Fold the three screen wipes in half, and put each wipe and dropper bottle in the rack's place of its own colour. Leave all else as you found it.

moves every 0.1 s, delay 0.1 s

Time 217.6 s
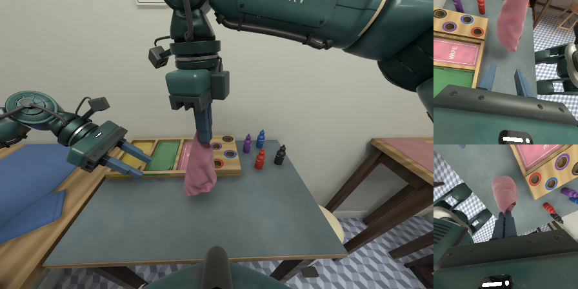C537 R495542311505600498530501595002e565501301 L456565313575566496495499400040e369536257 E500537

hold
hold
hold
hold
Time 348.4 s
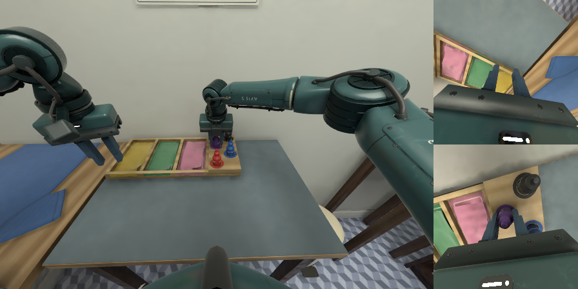C537 R499586368500597524600500501029e559521310 L436560315500600510405503469029e376520268 E500537

R500500500
hold
hold
hold
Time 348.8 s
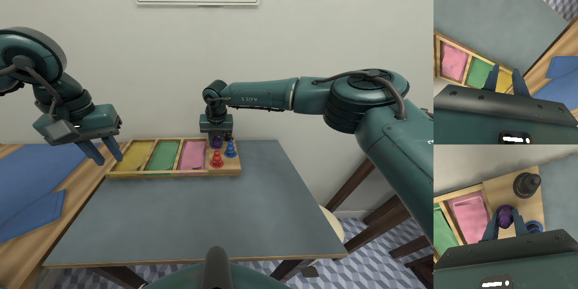C537 R499586368500597524600500501029e559521310 L436560315500600510405503469029e376520268 E500537

hold
hold
R500500500500500500515
hold
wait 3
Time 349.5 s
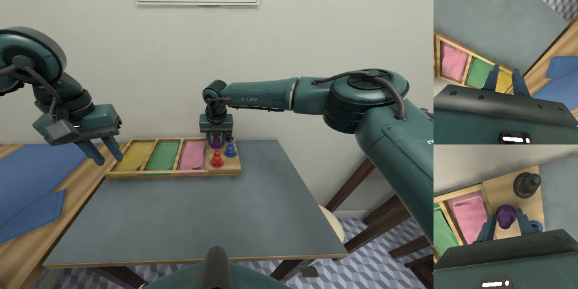C537 R499586368500597524600500501044e559521310 L436560315500600510405503469029e376520268 E500537

hold
R500496500
R499491499501500500500
R499485499
R499480498
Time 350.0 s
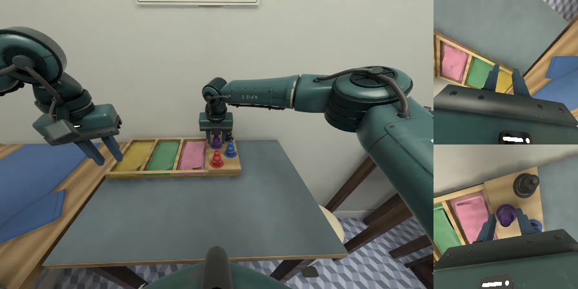C537 R499584368500597525600500501044e559520310 L436560315500600510405503469029e376520268 E500537

R500476497
R500473497
R500473496
R500472495
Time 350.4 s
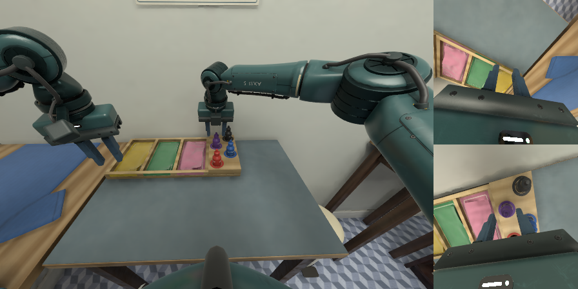C537 R499573367500597525600500501044e560516309 L436560315500600510405503469029e376520268 E500537

R503473492
R506474489500499500500
R510479485500498500500
R513485482500497500500
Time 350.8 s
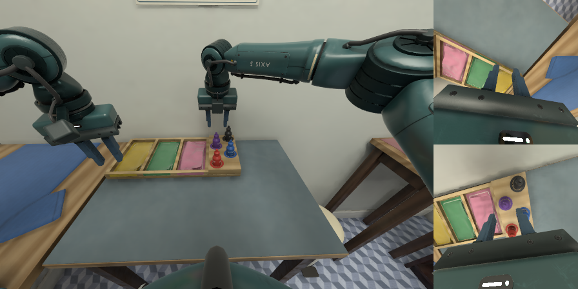C537 R501562363499597526600500502044e562510306 L436560315500600510405503469029e376520268 E500537

R515490482500497500500
R517492482500497500500
R519494482500496500500
R521496482499496500500
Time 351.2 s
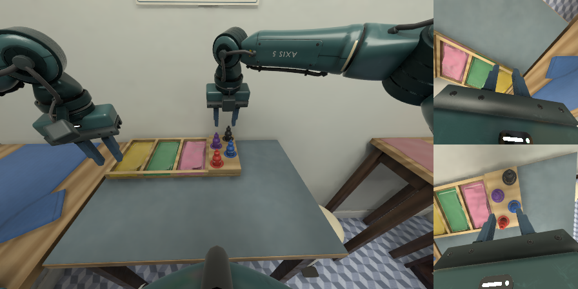C537 R508558355498596526600500507044e572506303 L436560315500600510405503469029e376520268 E500537

R521497482499496500500
R522497482499496500500
R523497481500496500500
R524498481500496500500
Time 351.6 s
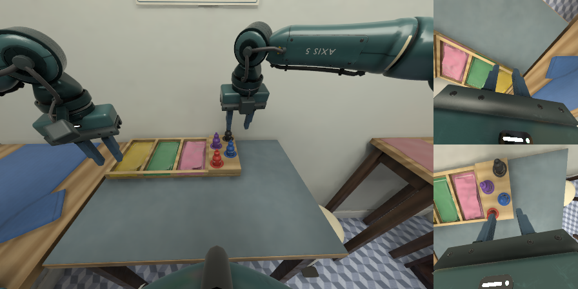C537 R516557348497597526599500512044e584505299 L436560315500600510405503469029e376520268 E500537

R523499482500496499500e525498486
R522500483499496499500
R522500483499496500500
R523501484499496500500
